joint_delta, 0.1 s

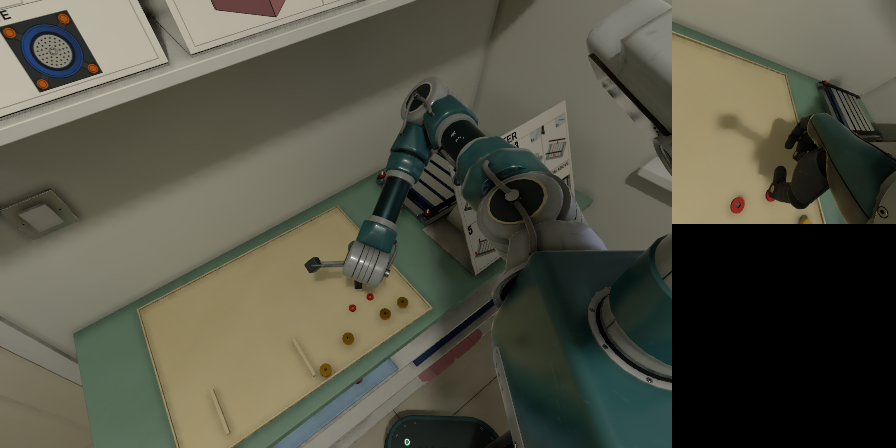R joints 53 79 -100 133 -146 97 -24, 277 -357 911, 0 0 -100, 3 -100 0, 15, tips 18 26 107, 17 68 107, 6 44 74, -10 41 66, -22 39 59. Torso joints 813. Base. Camera 259 112 1649, 8 -65 -76, -100 -4 -7

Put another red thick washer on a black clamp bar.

R533463442521452510481501t500500500i500500500m500500500r500500500l500500500 T498 B500500500
